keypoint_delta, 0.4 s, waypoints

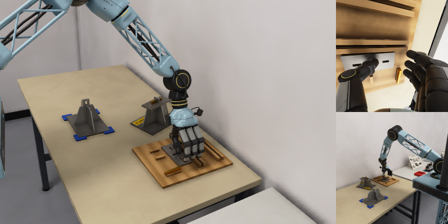R 109 736 1037, 17 94 -30, 49 -34 -80, 71, tips 0 -49 176, 30 45 178, 0 45 178, -30 45 178. Camera 1614, 3 48 88, 100 -6 0

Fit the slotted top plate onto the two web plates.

R498501488499502503502498495t500499500i500500500m500501500
